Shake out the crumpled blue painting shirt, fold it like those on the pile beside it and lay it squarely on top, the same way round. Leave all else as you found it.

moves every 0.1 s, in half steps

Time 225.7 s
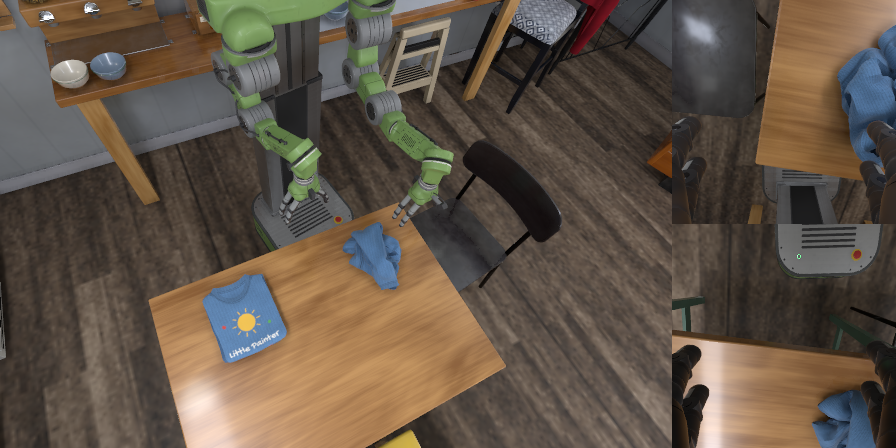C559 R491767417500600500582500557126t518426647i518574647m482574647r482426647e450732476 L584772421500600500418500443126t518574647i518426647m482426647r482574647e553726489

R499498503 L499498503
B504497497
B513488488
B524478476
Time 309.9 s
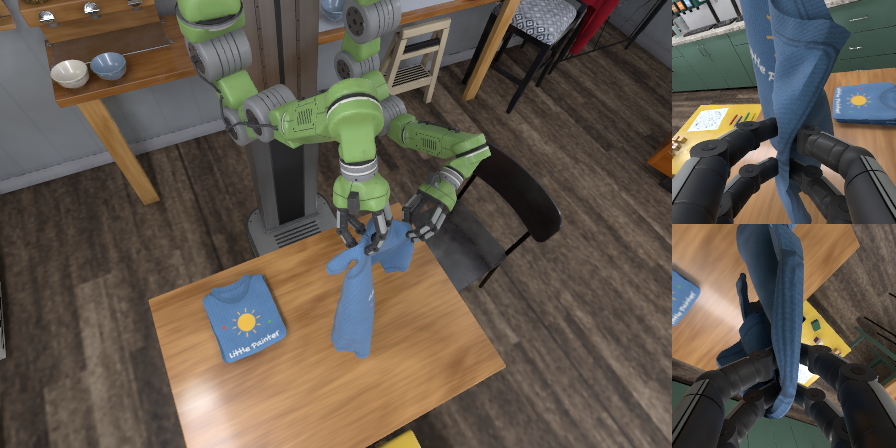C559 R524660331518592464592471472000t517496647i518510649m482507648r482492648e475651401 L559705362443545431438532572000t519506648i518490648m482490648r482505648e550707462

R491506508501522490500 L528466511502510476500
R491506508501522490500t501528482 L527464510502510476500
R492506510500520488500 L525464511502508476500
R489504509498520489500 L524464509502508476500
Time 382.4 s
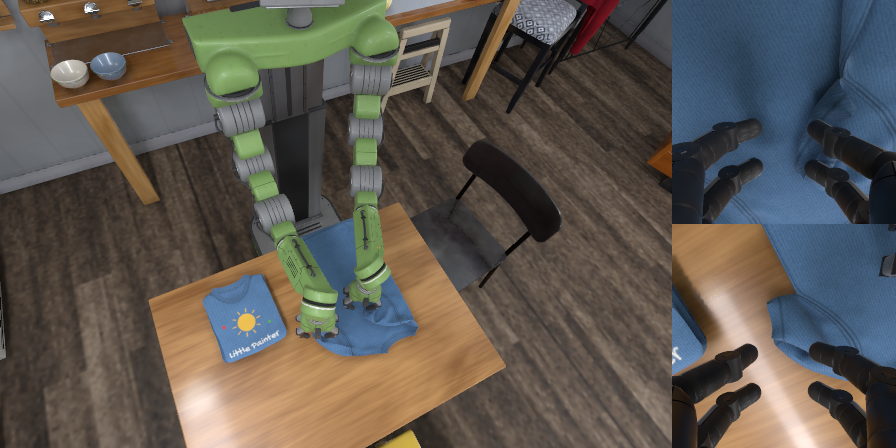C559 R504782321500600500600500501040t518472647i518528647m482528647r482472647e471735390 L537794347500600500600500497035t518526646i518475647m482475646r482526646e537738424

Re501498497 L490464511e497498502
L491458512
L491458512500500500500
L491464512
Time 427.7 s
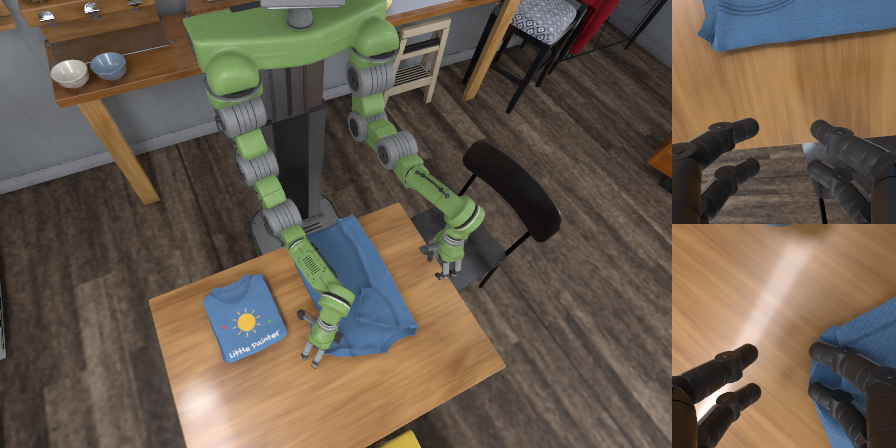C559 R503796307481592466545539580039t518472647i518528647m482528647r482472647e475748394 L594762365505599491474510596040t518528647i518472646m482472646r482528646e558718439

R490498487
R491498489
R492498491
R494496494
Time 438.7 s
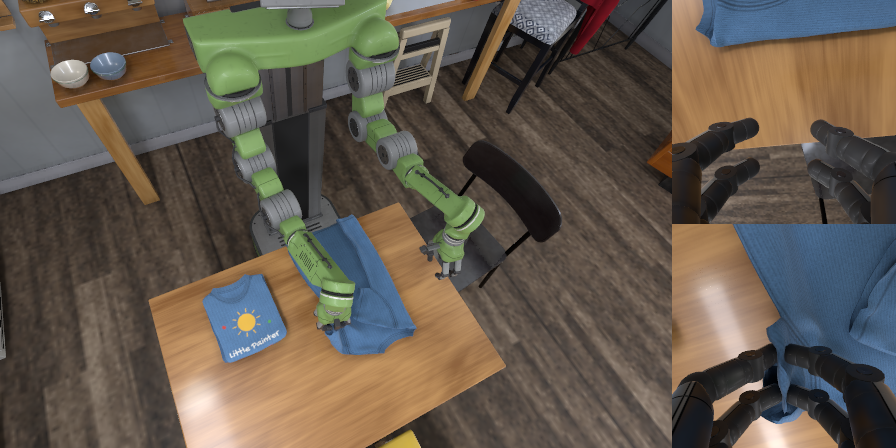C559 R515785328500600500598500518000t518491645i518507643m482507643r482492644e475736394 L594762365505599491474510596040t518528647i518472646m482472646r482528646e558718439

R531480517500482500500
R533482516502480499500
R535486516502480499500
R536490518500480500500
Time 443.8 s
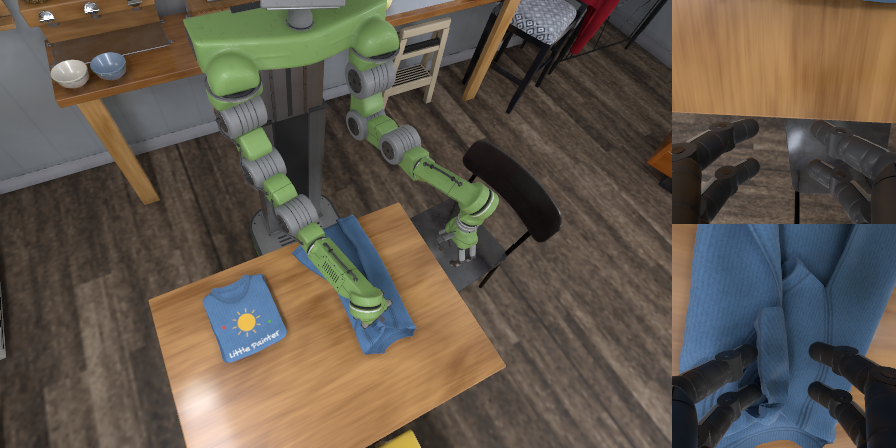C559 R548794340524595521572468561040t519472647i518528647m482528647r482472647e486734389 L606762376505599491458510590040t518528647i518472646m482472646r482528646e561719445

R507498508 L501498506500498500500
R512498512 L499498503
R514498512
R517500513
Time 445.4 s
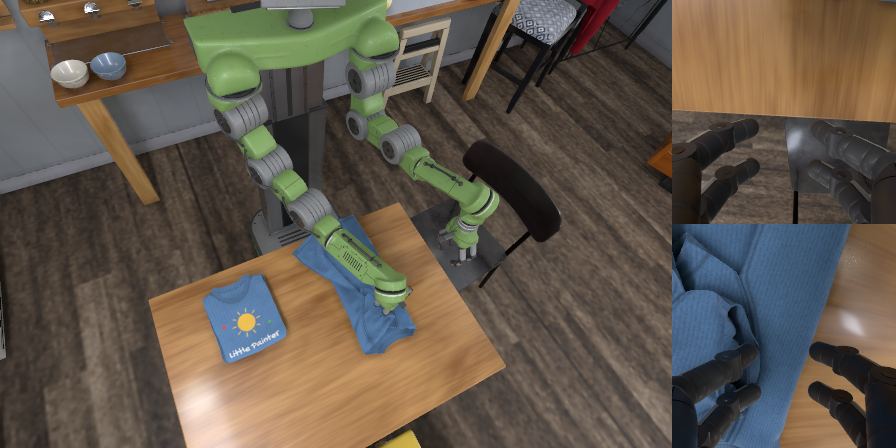C559 R565795350524595521572468561040t519472647i518528647m482528647r482472647e495732392 L606762376505599491457510590040t518528647i518472646m482472646r482528646e562719445

R517498513
R514496512
R509496511
R505496509
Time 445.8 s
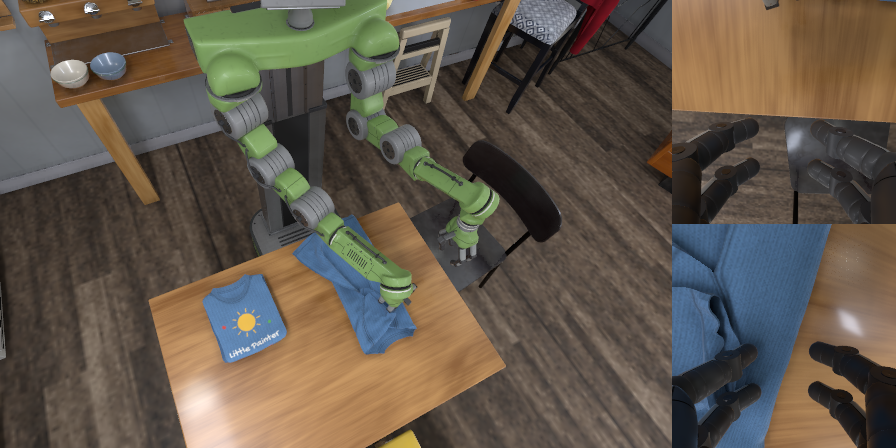C559 R569794353524595521572468561040t519472647i518528647m482528647r482472647e497731393 L606762376505599491457510590040t518528647i518472646m482472646r482528646e562719445

R501488506
R500476504
R500464504
R500458504
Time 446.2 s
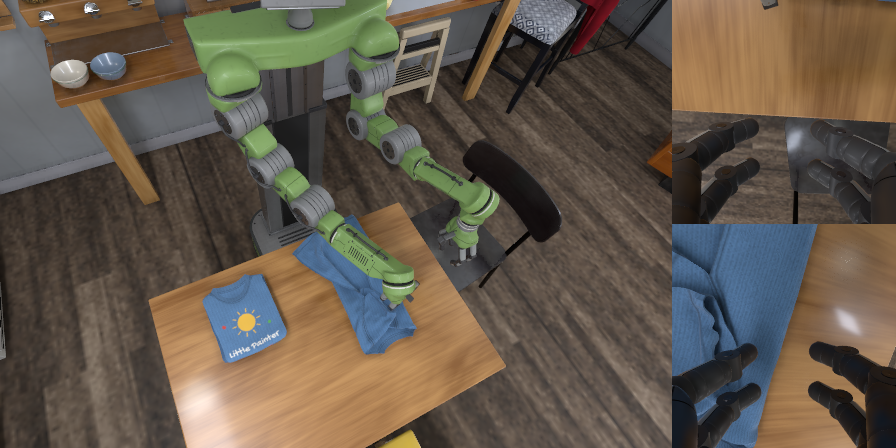C559 R569789353524595521572468561040t519472647i518528647m482528647r482472647e497729393 L606762376505599491457510590040t518528647i518472646m482472646r482528646e562719445

R499460505
R497468507t500501500i500499500e502494499
R494480506
R490488506m500499500r500501500
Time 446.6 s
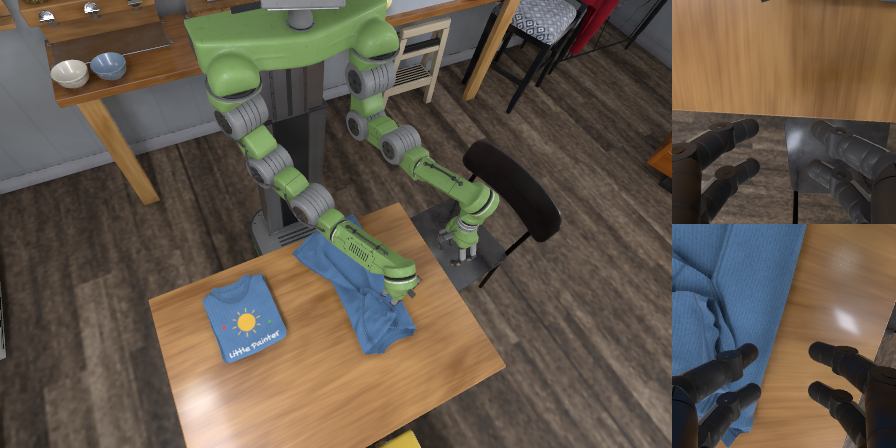C559 R569783354524595521572468561039t519473647i518528647m482528647r482472647e497728394 L606762376505599491457510590040t518528647i518472646m482472646r482528646e562719445

R484490507
R478492511499498503500
R475492513
R471492515498498504500t500501500i500499500m500499500r500501500
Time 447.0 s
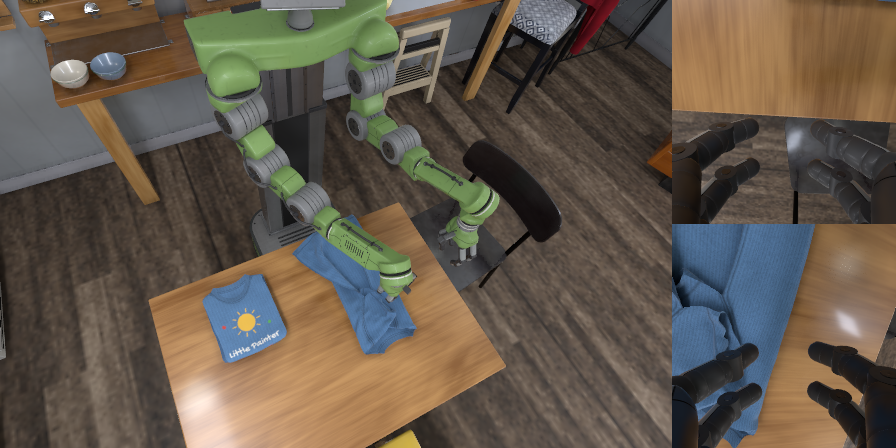C559 R565782356523595520572470562038t519473647i518527647m482527647r482473647e494730396 L606762376505599491457510590040t518528647i518472646m482472646r482528646e562719445

R465494516
R459494517498498504500t500502499i500497499m500497499r500502499
R455494518498498504500t500501500i500499500m500499500r500501500
R453494519498498504500
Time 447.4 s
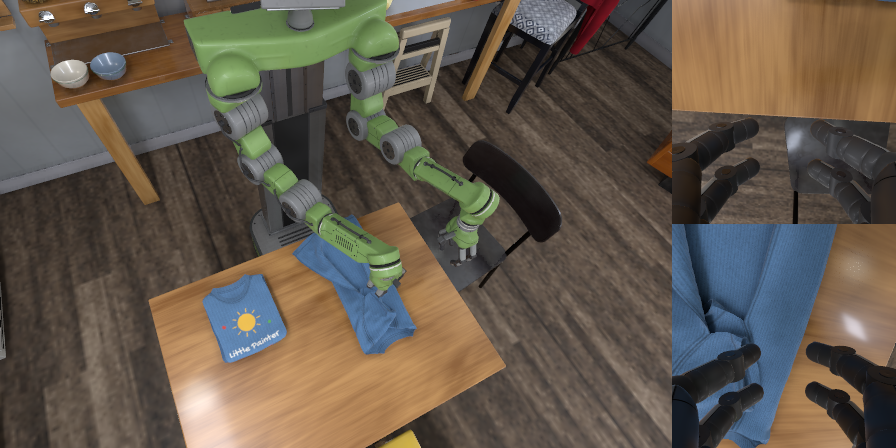C559 R556780360521596518572473564035t519474647i518526647m482526647r482474646e489734401 L606762376505599491457510590040t518528647i518472646m482472646r482528646e562719445

R450494521496498505500
R447494520497498507500m500499500
R443496522497498507500i500499500m500499500
R442496523497498507500t500501500r500501500
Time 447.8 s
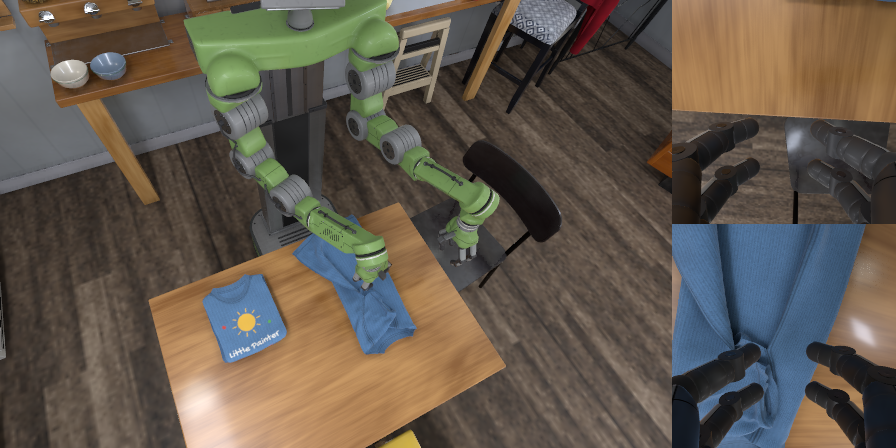C559 R544779364517597514572478566035t519474647i518526647m482525647r482474647e481737407 L606762376505599491457510590040t518528647i518472646m482472646r482528646e562719445

R440496524497498507500
R438496525497498507500i500498500m500498500
R435496524495498508500i500499500m500499500r500501500
R435496524495498508500t500501500
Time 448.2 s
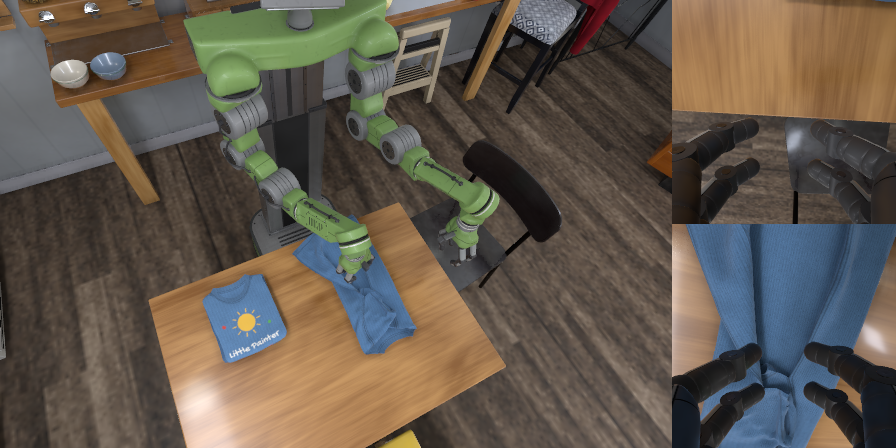C559 R531778369513599511572483567033t519475647i518524647m482524647r482475647e473739415 L606762376505599491457510590040t518528647i518472646m482472646r482528646e562719445

R435498524497498507500e462496534
R435498524497498507500i500499500r500501500
R435498524495496508500
R434500525495496508500t500501500m500499500r500501500
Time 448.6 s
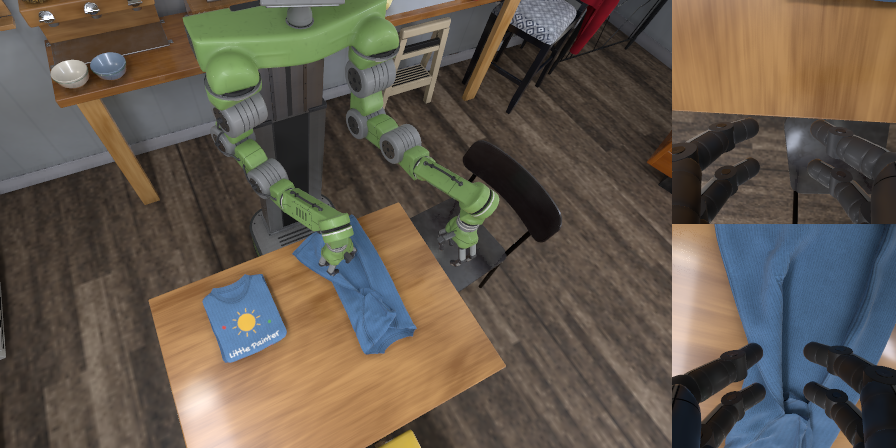C559 R518778374509599507571489569031t519476647i518524647m482524647r482476647e463739423 L606762376505600491457510590040t518528647i518472646m482472646r482528646e562719445

R435498524495498508500
R437500523497498507500i500498500m500498500r500501500
R439500522497498507500i500499500m500499500e467506534
R440500524497498507500t500501500i500498500m500499500e467506534
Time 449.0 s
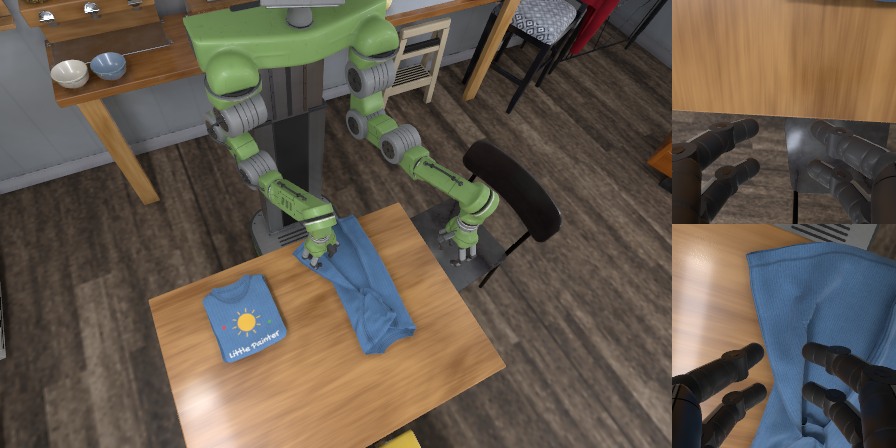C559 R504778379505600503571494570029t519477647i518522647m482523647r482477647e455740431 L606762376505599491457510590040t518528647i518472646m482472646r482528646e562719445

R442500523497498507500i500500499e471504534
R445500521497498507500i500500499r500501500
R447500520497498507500i500501500
R452500517497498507500i500500501
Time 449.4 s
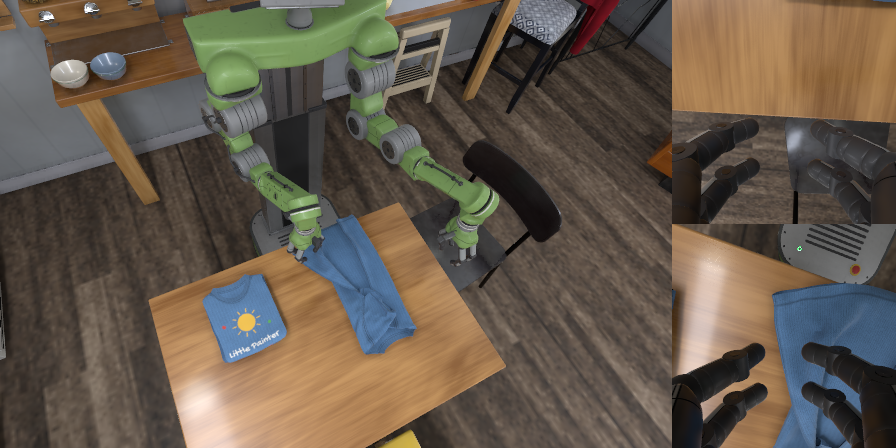C559 R492777383501600500570499571028t519478647i518522646m482522647r482478646e448741439 L606762376505599491457510590040t518528647i518472646m482472646r482528646e562719445

R472500512
R489500504
hold
hold
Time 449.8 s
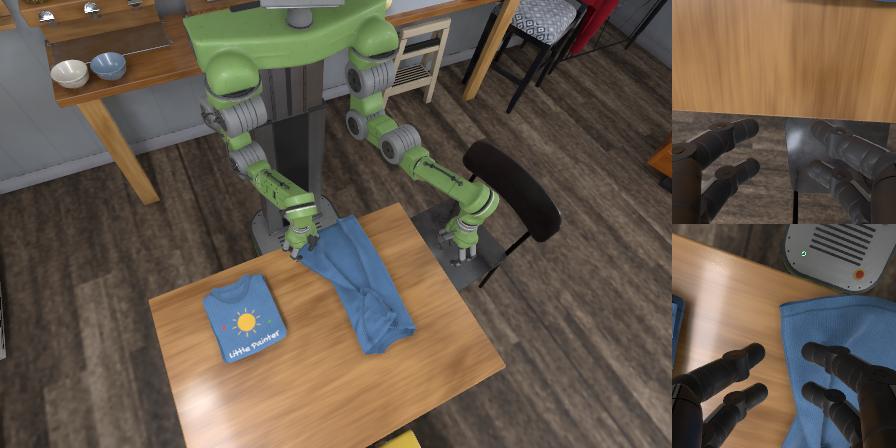C559 R490778384500600500570500572028t519478647i518522647m482522647r482478646e447741442 L606762376505599491457510590040t518528647i518472646m482472646r482528646e562719445

hold
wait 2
L497496502
hold
hold
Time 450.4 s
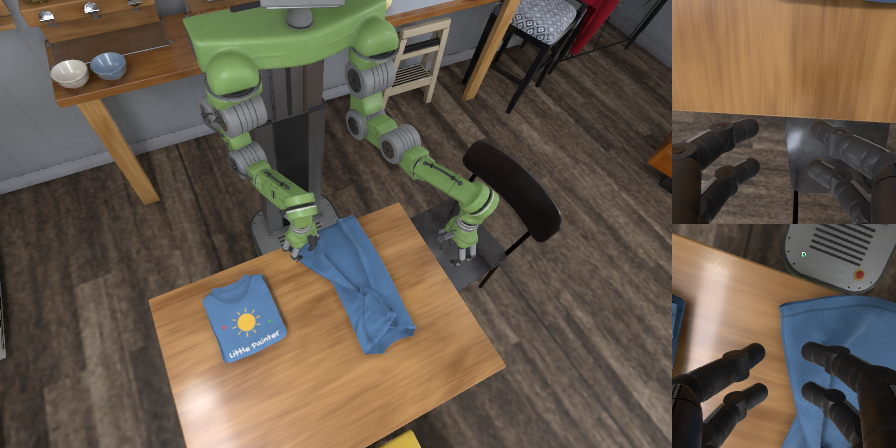C559 R490778384500600500570500572028t519478647i518522647m482522647r482478646e447741441 L605762376505599491457510590040t518528647i518472646m482472646r482528646e562719445

hold
R499516505
R496532509
R495542512500498500500
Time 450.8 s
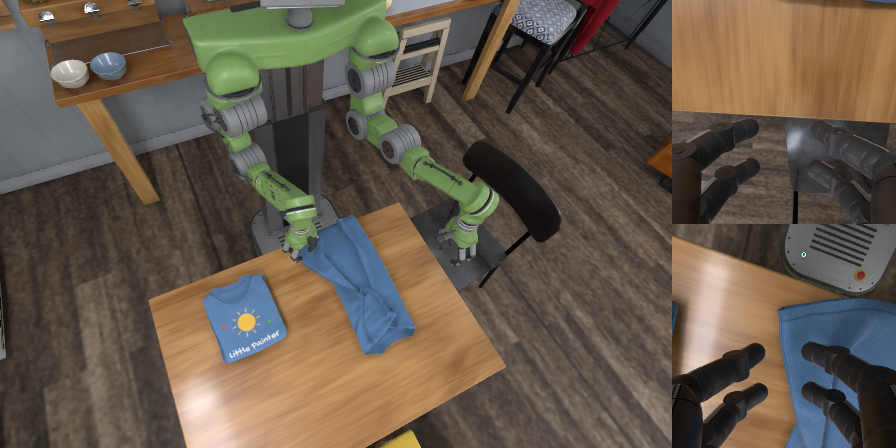C559 R490782385500600501570500572028t519478647i518522647m482522647r482478646e446743442 L605762376505599491457510590040t518528647i518472646m482472646r482528646e562719445

R495544512
R495544512
R495540512
R496534509
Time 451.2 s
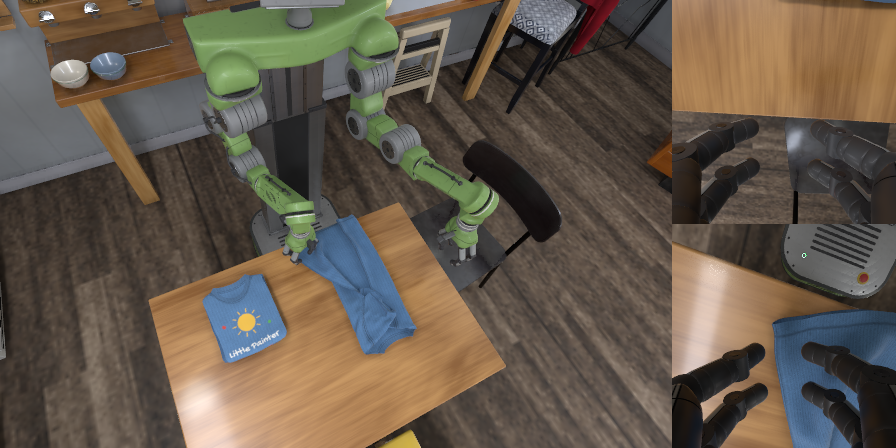C559 R489792387499600501569500572028t519478647i518522647m482522647r482478646e444750445 L605762376505599491457510590040t518528647i518472646m482472646r482528646e562719445

R497530507
R499526505
R499522505
R498518504
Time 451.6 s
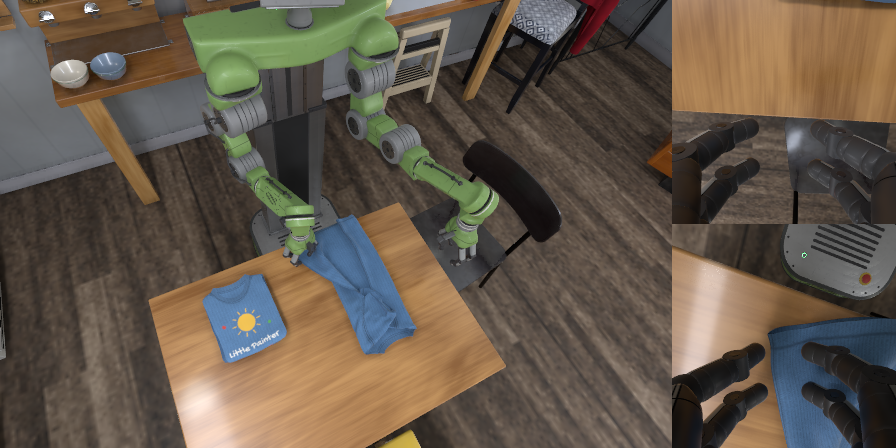C559 R489797388499600501569500572028t519478647i518522647m482522647r482478646e443753446 L605762376505599491457510590040t518528647i518472646m482472646r482528646e562719445

R499514503
R499508503
hold
hold
hold
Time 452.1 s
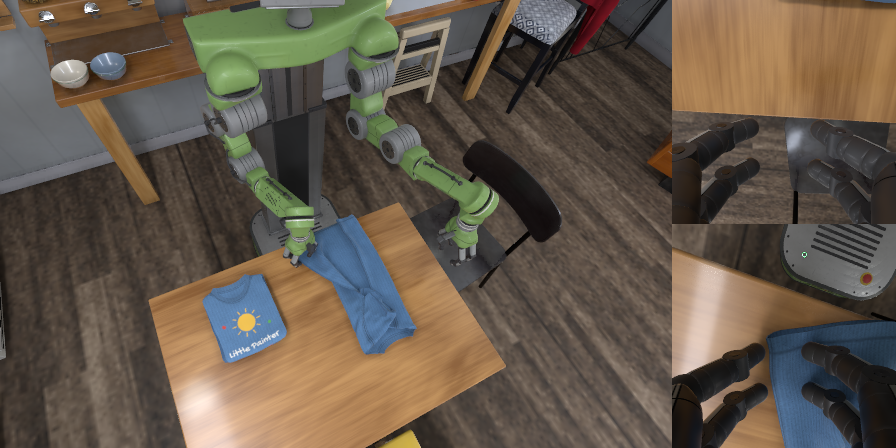C559 R489799388500600501569500572028t519478647i518522647m482522647r482478646e443754447 L605762376505599491457510590040t518528647i518472646m482472646r482528646e562719445

R498502501
R498508501
R500510500
R500510500
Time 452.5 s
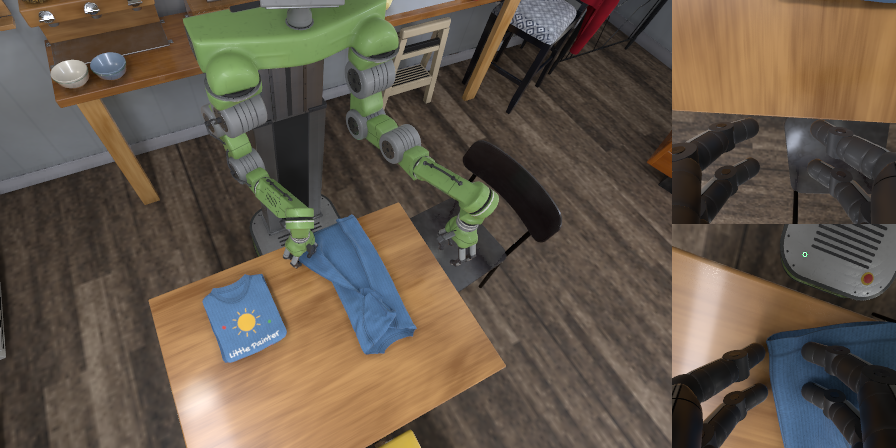C559 R489800388500600501569500572028t519478647i518522647m482522647r482478646e443755447 L605762376505599491457510590040t518528647i518472646m482472646r482528646e562719445

R498508501
R498510501498498501500i500501500
hold
R497508502
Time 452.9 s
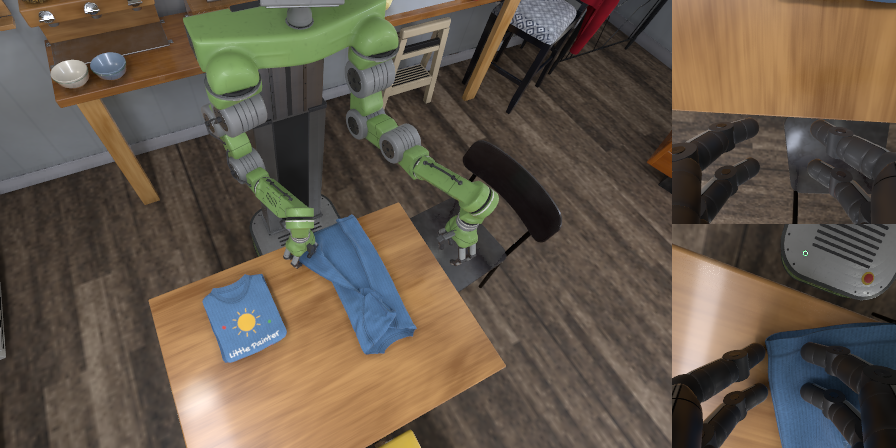C559 R489800388500600500568500573027t519478647i518521646m482521646r482478646e442755447 L605762377505599491457510590040t518528647i518472646m482472646r482528646e562719445

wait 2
R497506502
Rt500501500i500500501m500500501r500501500
Rt500504499i500496500m500496500r500505499
R497508502t500502500i500499501m500499501r500502500
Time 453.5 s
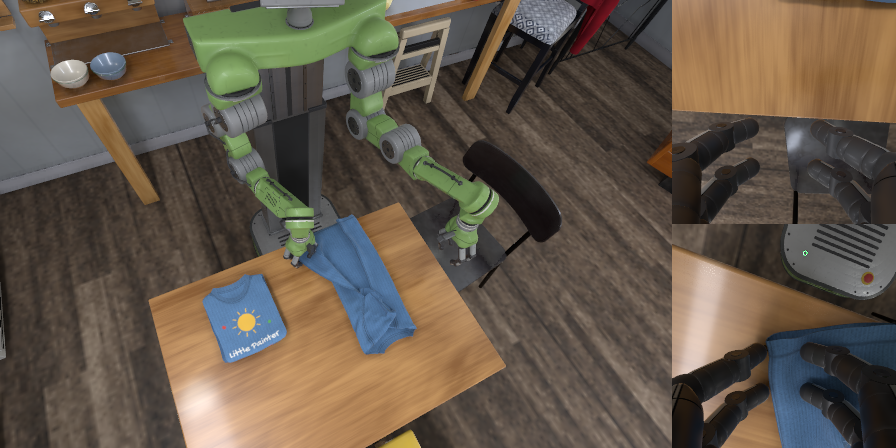C559 R489800388500600500568500573024t519480646i518520646m482520646r482480646e442755447 L606762377505599491457510590040t518528647i518472646m482472646r482528646e562719445

Rt500503499i500496499m500496499r500504499
Rt500508497i500488496m500489496r500512496
Rt500512496i500483494m500483494r500517494
R497506499t500511496i500485495m500485495r500515494
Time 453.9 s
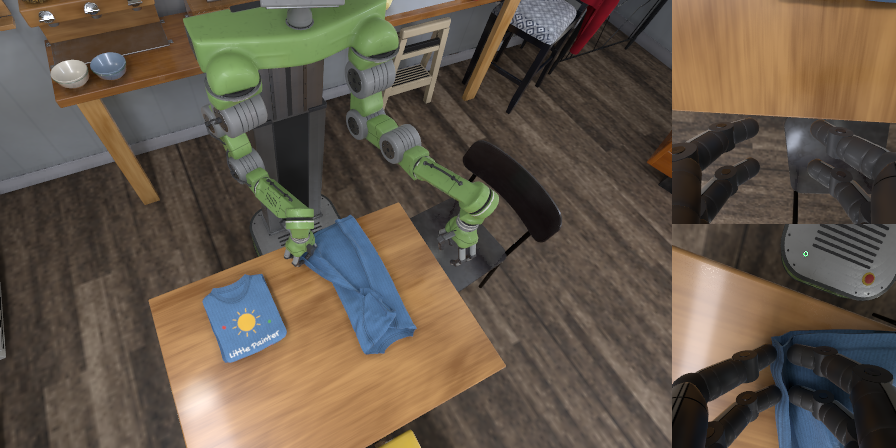C559 R489801388500600500568500573002t519489643i518508642m482509642r482492643e442755447 L606762376505599491457510590040t518528647i518472646m482472646r482528646e562719445

R498504501t500507498r500509497
R499504503t500502500i500498500m500497500r500504499
R499506503t500500501i500501502m500500502r500501501
Rt500499501i500503502m500502502r500499501
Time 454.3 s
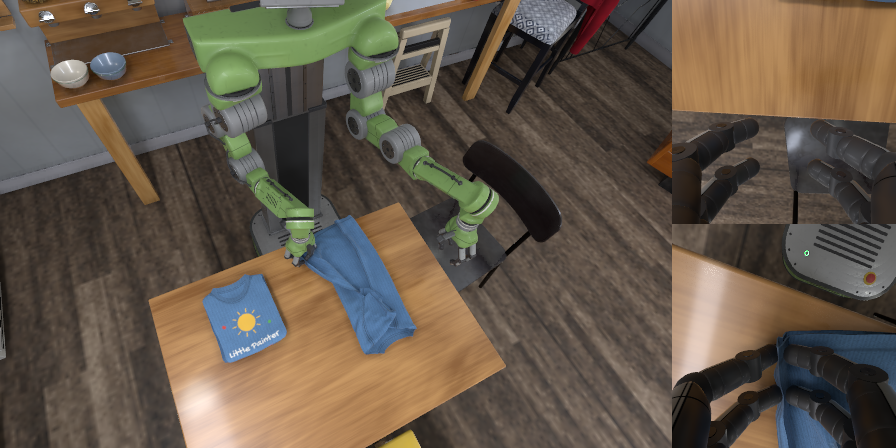C559 R489801388499600499568501573002t519490644i518508643m482508643r482491644e442755447 L605762377505599491457510590040t518528647i518472646m482472646r482528646e562719445

R498508501t500498502i500504503m500503503r500498502
Rm500504502 L500500500
Rt500497502i500505503m500505503r500497502
R497508502t500496502i500506503m500506503r500496502
Rt500495502m500506503r500495502
R499508503t500497502r500497502
R499506503t500497502i500506503m500505503r500496502
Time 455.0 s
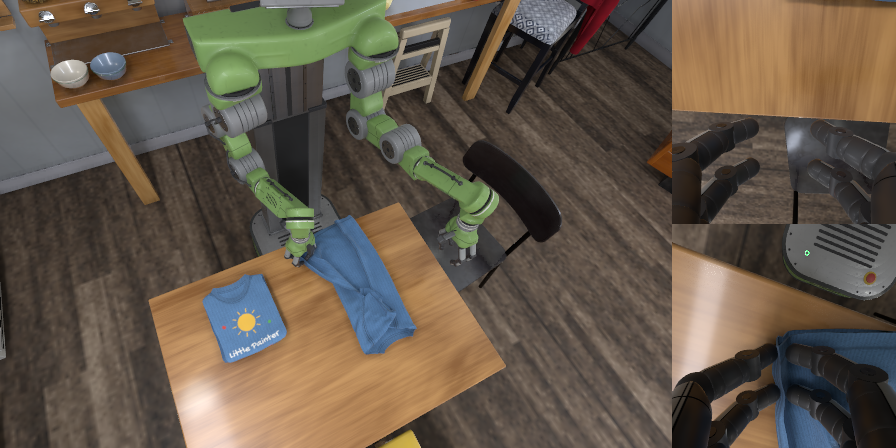C559 R489801388499600499568501573005t519488646i518510644m482510644r482489646e442755447 L606762377505599491457510590040t518528647i518472646m482472646r482528646e562719444

Rt500499502i500504503m500504503r500498502
R498508504t500502499i500498500m500498500r500504499
Rt500507497i500491497m500491497r500512495
Rt500509496i500490496m500490496r500513494
Ri500491497m500491497r500511495
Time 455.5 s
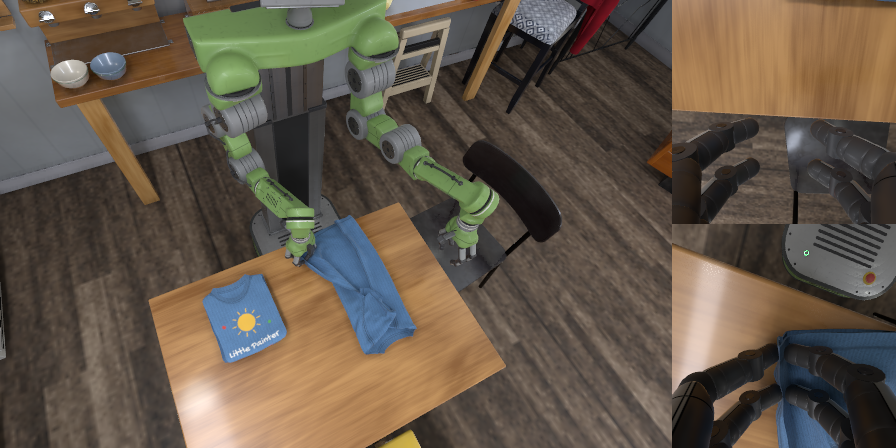C559 R489801388500600499568501573000t519491645i518507644m482507644r482492645e442755447 L606762377505599491457510590040t518528647i518472646m482472646r482528646e562719445

Rt500509496i500488495m500488495r500514494
Rt500511495i500485493m500485493r500517492
Rt500515493i500480490m500480490r500522488
R497508502t500518491i500476487m500476487r500526485
Rt500522487i500471482m500471482r500531480
Rt500523487i500470481m500470481r500532479
hold
hold
Rr500532479
R497510502
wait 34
R497508502
R498504504502502499500
R497498507
R498492508501502502500
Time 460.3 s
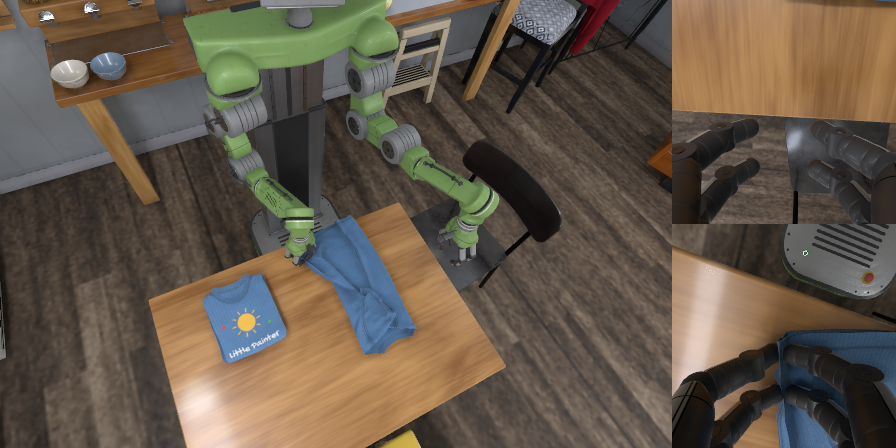C559 R489801388500600500569500572000t519491645i518507643m482507644r482492645e442755447 L606762376505599491457510590040t518528647i518472646m482472646r482528646e562719445

R499486510499504503500
R501482513499504503500
R502482515498504504500
R505482516497506507500
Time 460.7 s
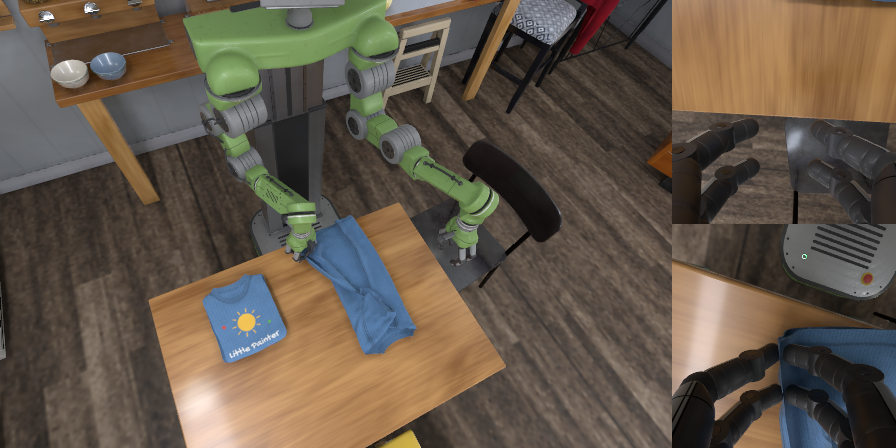C559 R489798390497600499571503570000t519491645i518507643m482507644r482492645e441753447 L606762376505599491457510590040t518528647i518472646m482472646r482528646e562719445

R509482518497508507500
R511484522495510508500
R512484523494512510500
R514486524494512510500
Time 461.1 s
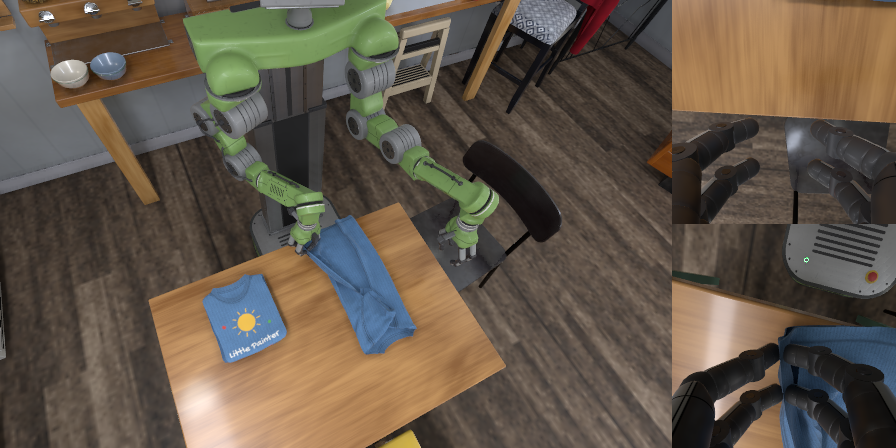C559 R491794395491599496576510565000t519491645i518506643m482507644r482492645e440749447 L606762376505599491457510590040t518528647i518472646m482472646r482528646e562719445

R517486525493514511500
R518490526493516511500
R518490526491516512500
R521494527491516512500
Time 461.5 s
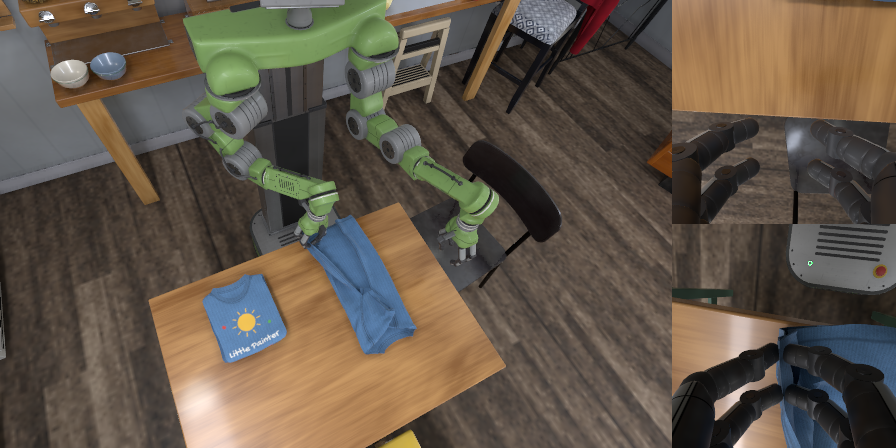C559 R495791400481598491581520555000t519491645i518506643m482507644r482492645e442745444 L606762376505599491457510590040t518528647i518472646m482472646r482528646e562719445

R522496529491516512500
R521498527491516512500e526488485
R522502524489514513500e529496485
R520504523491510512500e531496489
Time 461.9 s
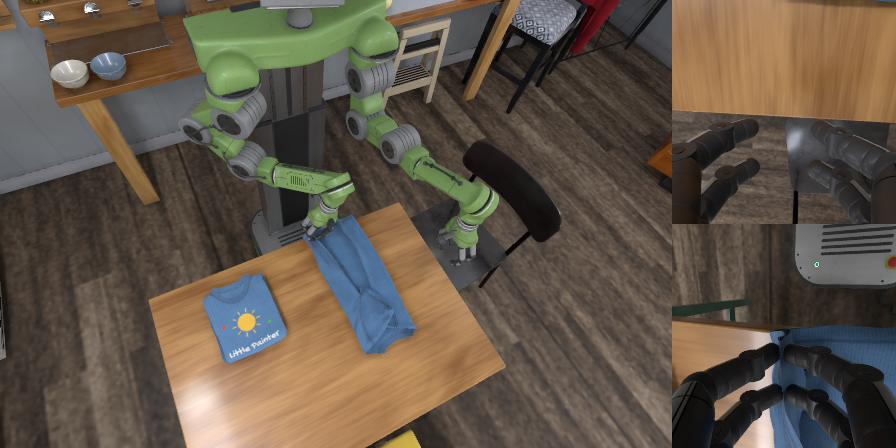C559 R500791405470595486584533544000t519491645i518506643m482507644r482492645e447741441 L606762376505599491457510590040t518528647i518472646m482472646r482528646e562719445

R520506523493506511500e529490490 Le500500500
R517508520494504510500
R516510519496502509500
R512510516495500508500
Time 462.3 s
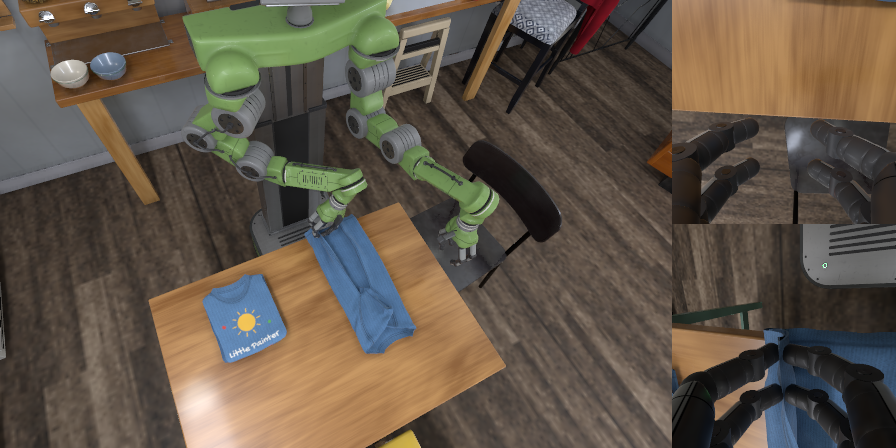C559 R503793409463591483582541539000t519491645i518506643m482507644r482492645e453739439 L606762376505599491457510590040t518528647i518472646m482472646r482528646e562719445

R510510513496498505500
R506510510498500504500
R506512510499500505500
R505512509
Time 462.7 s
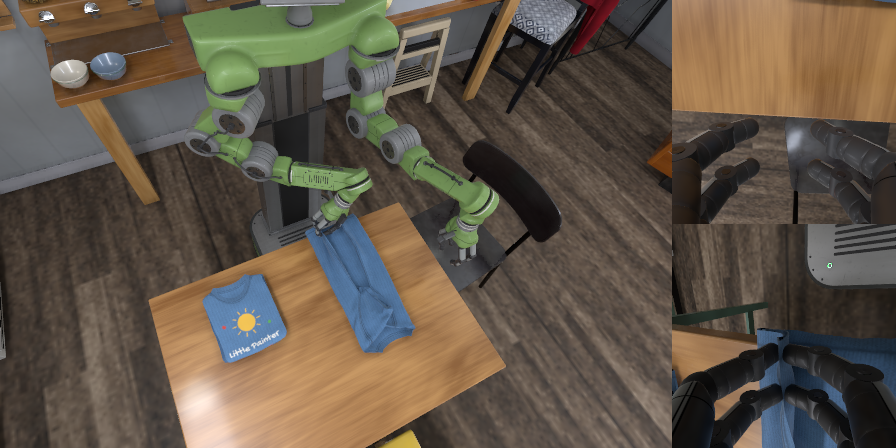C559 R506795411458589481580547538000t519491645i518506643m482507643r482492645e456739439 L606762376505599491457510590040t518528647i518472646m482472646r482528646e562719445

R503510505498500501500
R502510503
R499510503
R498504501500500500500
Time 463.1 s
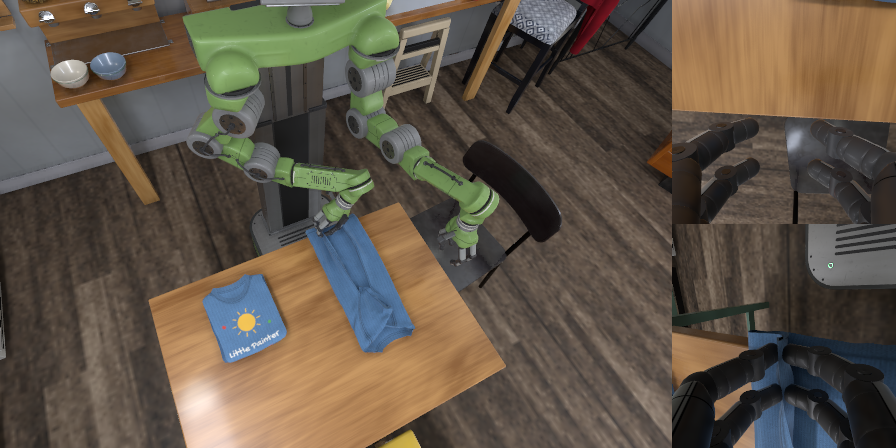C559 R506798412457588480579547538000t519491645i518506643m482507643r482492645e457740439 L606762376505599491457510590040t518528647i518472646m482472646r482528646e562719445

R498500501
hold
hold
hold
R498500501
hold
hold
hold
R498500501
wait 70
R500498500501500497500t500522488i500472483m500472483r500531481
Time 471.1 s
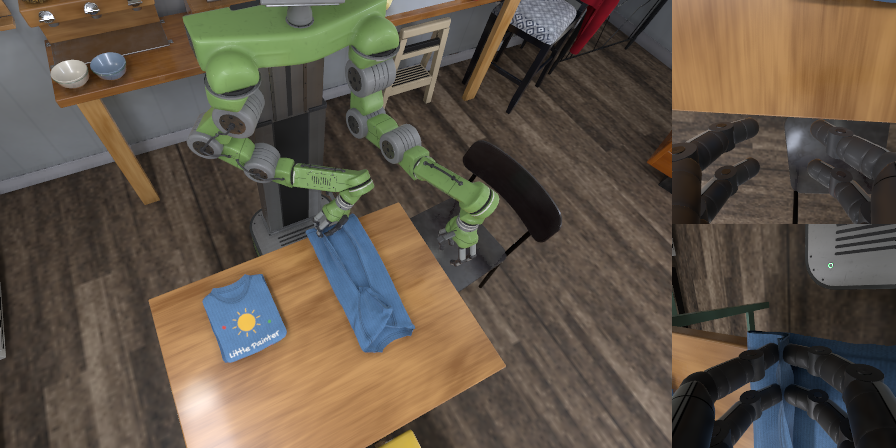C559 R506798412457588480579547538000t519491645i518506643m482507643r482492645e457740439 L606762376505599491457510590040t518528647i518472646m482472646r482528646e562719445

R501498502501500495500t500513493i500483491m500483491r500520489
R502500503504500491500t500498499i500502500m500502500r500500498
R502500503505500488500t500494501i500508503m500508503r500494501
R502498503506500487500t500488501i500516503m500515503r500486501
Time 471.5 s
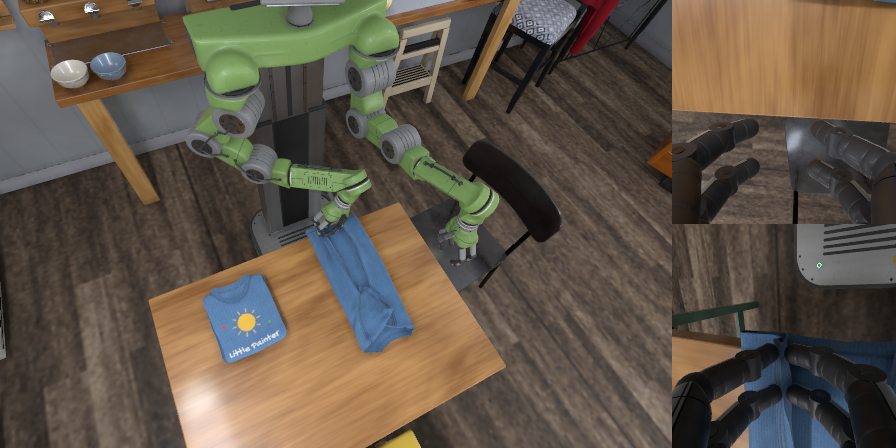C559 R507798412464592483583540539007t519487645i518510645m482511645r482489645e455742439 L606762376505599491457510590040t518528647i518472646m482472646r482528646e562719445

R501498502507500484500t500492502i500511503m500511503r500490502
R497496499509500480500t500492501i500510501m500510501r500490501
R496496498510500478500t500497500i500503500m500503500r500496500
R495498496512500474500t500494500i500507500m500506500r500493501
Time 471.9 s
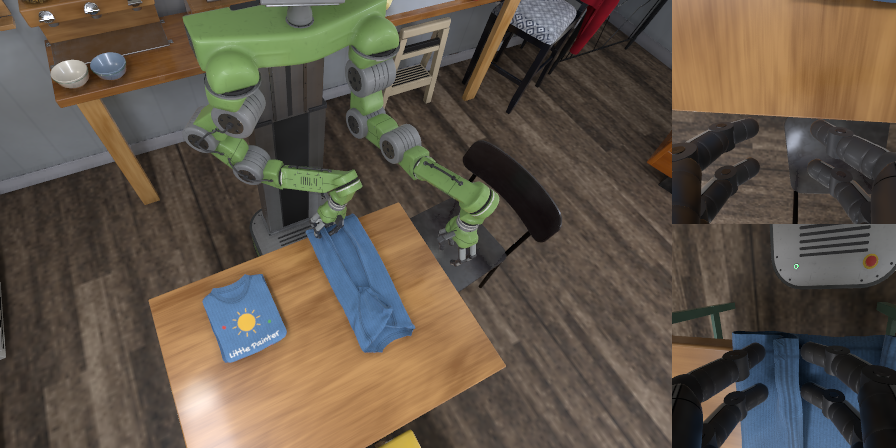C559 R508798412478597490588524542027t519478647i518522647m482522647r482478646e449745440 L606762376505599491457510590040t518528647i518472646m482472646r482528646e562719445

R496498493513500471500t500498500i500503500m500502500r500498500
R496498493515500470500t500495500i500506500m500506500r500495500
R497498495514500468500r500496500
R500496496514500468500
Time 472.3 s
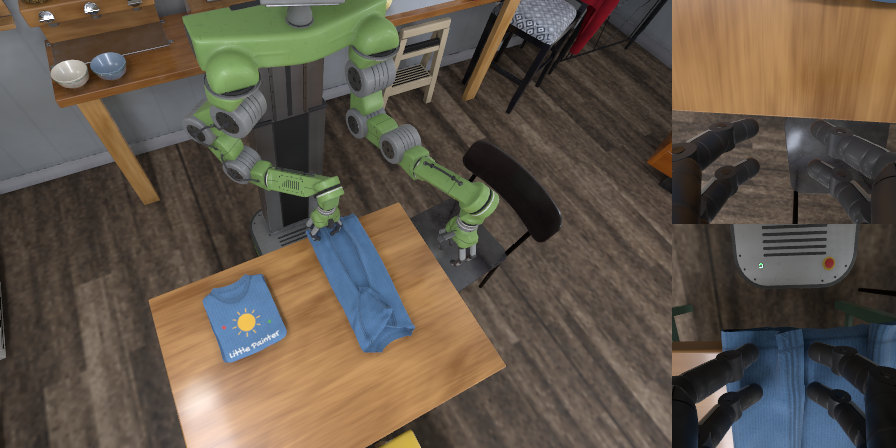C559 R508798411501600501590499543038t519473647i518527647m482527647r482473646e440750444 L606762376505599491457510590040t518528647i518472646m482472646r482528646e562719445

R503496498514500468500
R509496499511500472500
R511496503510500478500
R513498506
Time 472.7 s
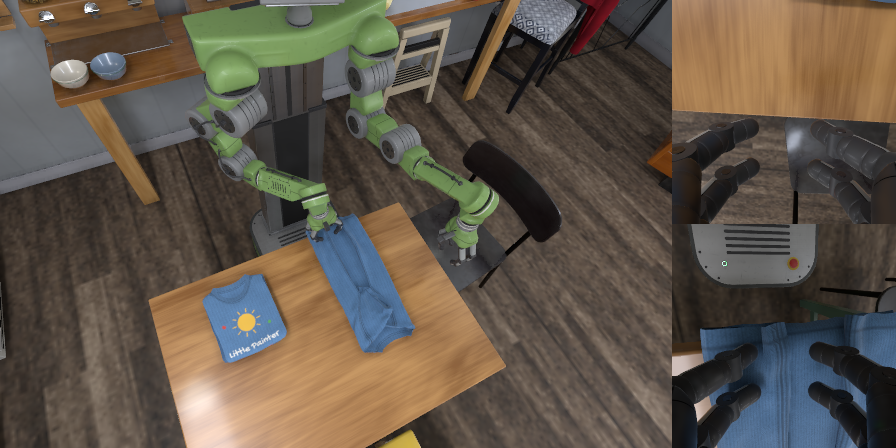C559 R510797411519598509588479542040t519472646i518528647m482528647r482472647e436752448 L606762376505599491457510590040t518528647i518472646m482472646r482528646e562719445

R514500508
R517500509
R518500510
R519500512
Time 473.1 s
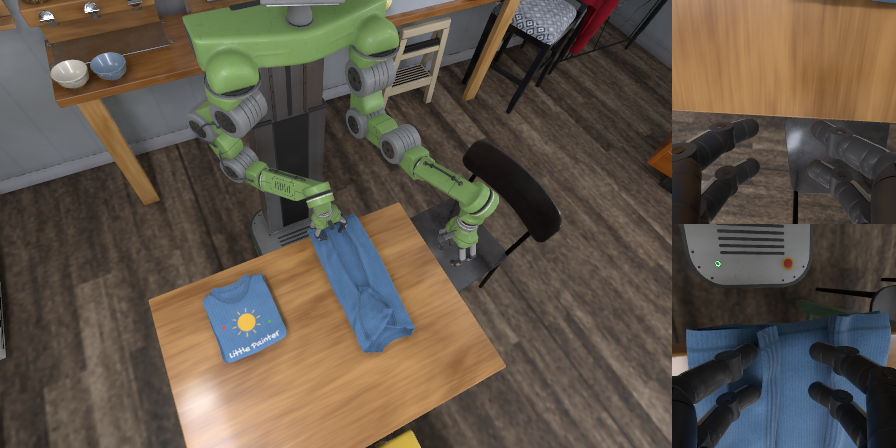C559 R514797413519598509588479542040t519472646i518528647m482528647r482472647e438752446 L606762376505599491457510590040t518528647i518472646m482472646r482528646e562719445

R519500512
R519500512
R520498509
R520498509
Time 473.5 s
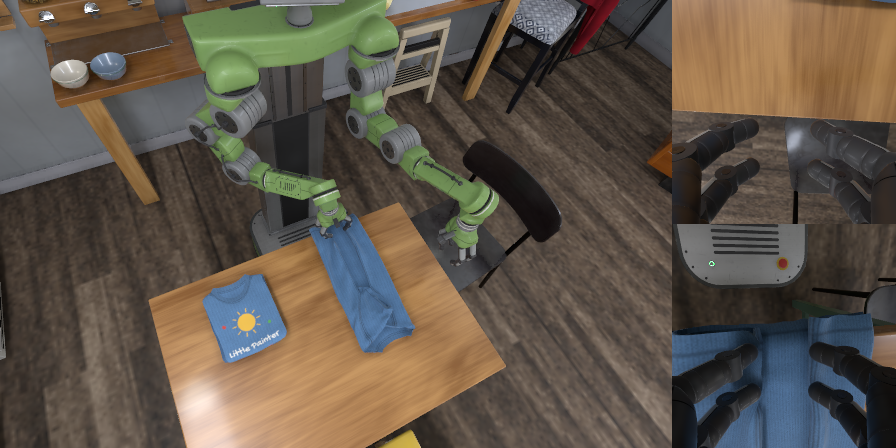C559 R519797415519598509588479542040t519472646i518528647m482528647r482472647e440752444 L606762376505599491457510590040t518528647i518472646m482472646r482528646e562719445

R517500509
R515500510
R512498509
R511492507
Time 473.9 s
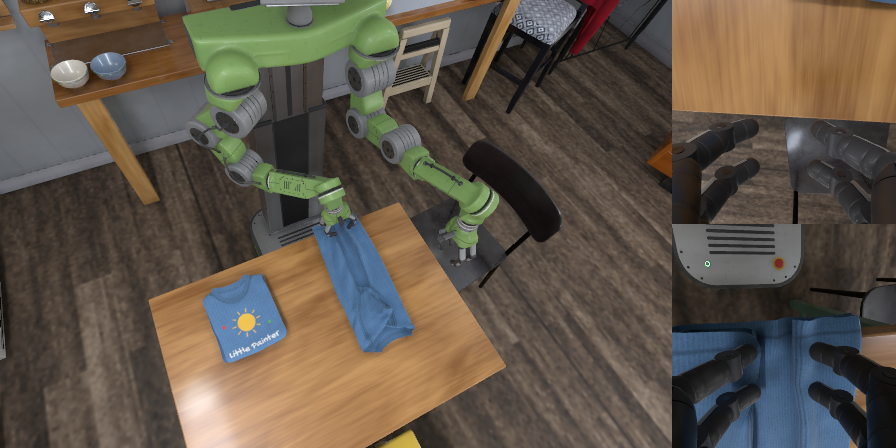C559 R522797417519598509588479542040t519472646i518528647m482528647r482472647e442752443 L606762376505599491457510590040t518528647i518472646m482472646r482528646e562719445

R511484503
R511476498
R510470494
R506466487498500501500
